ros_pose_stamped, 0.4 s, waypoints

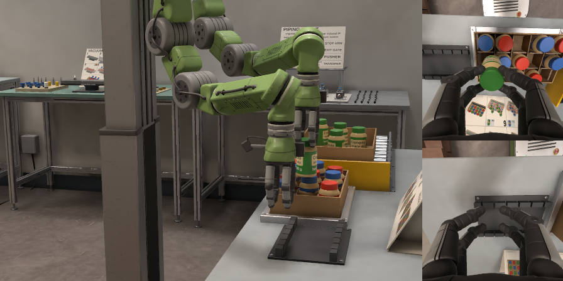R 363 -442 61, 0 -1 -100, 9 100 -1, 24, tips 19 -20 146, 18 20 146, -18 20 146, -18 -20 147. L 414 -167 148, 0 2 -100, 10 99 2, 21, tips 19 17 146, 18 -20 146, -18 -20 146, -18 17 145. Base. Camera 454 -1881 474, -17 97 -19, 99 17 -1
right_pose: {position: {x: 0.3632, y: -0.4416, z: 0.0615}, orientation: {x: 0.045, y: 0.999, z: -0.003, w: 0.001}}
right_gripper: {position: 0.0237}
right_thumb: {thumb_x: 0.0185, thumb_y: -0.0199, thumb_z: 0.1464}
right_index: {index_x: 0.0184, index_y: 0.0199, index_z: 0.1462}
right_middle: {middle_x: -0.0184, middle_y: 0.0195, middle_z: 0.1462}
right_ring: {ring_x: -0.0184, ring_y: -0.0203, ring_z: 0.1466}
left_pose: {position: {x: 0.4140, y: -0.1668, z: 0.1476}, orientation: {x: -0.052, y: -0.999, z: -0.008, w: 0.003}}
left_gripper: {position: 0.0210}
left_thumb: {thumb_x: 0.0192, thumb_y: 0.0166, thumb_z: 0.1457}
left_index: {index_x: 0.0184, index_y: -0.0203, index_z: 0.1456}
left_middle: {middle_x: -0.0184, middle_y: -0.0203, middle_z: 0.1455}
left_ring: {ring_x: -0.0184, ring_y: 0.0173, ring_z: 0.1452}
base: {forward: 0.0000, left: 0.0000, turn_left: 0.000}

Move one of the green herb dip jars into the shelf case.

right_pose: {position: {x: 0.3633, y: -0.4414, z: 0.0617}, orientation: {x: 0.046, y: 0.999, z: -0.003, w: 0.001}}
right_gripper: {position: 0.0242}
right_thumb: {thumb_x: 0.0185, thumb_y: -0.0195, thumb_z: 0.1461}
right_index: {index_x: 0.0184, index_y: 0.0201, index_z: 0.1462}
right_middle: {middle_x: -0.0184, middle_y: 0.0198, middle_z: 0.1463}
right_ring: {ring_x: -0.0184, ring_y: -0.0206, ring_z: 0.1458}
left_pose: {position: {x: 0.4154, y: -0.1870, z: 0.1153}, orientation: {x: -0.052, y: -0.999, z: -0.001, w: 0.000}}
left_gripper: {position: 0.0063}
left_thumb: {thumb_x: 0.0182, thumb_y: -0.0059, thumb_z: 0.1348}
left_index: {index_x: 0.0184, index_y: 0.0126, index_z: 0.1296}
left_middle: {middle_x: -0.0184, middle_y: 0.0116, middle_z: 0.1297}
left_ring: {ring_x: -0.0184, ring_y: -0.0141, ring_z: 0.1294}
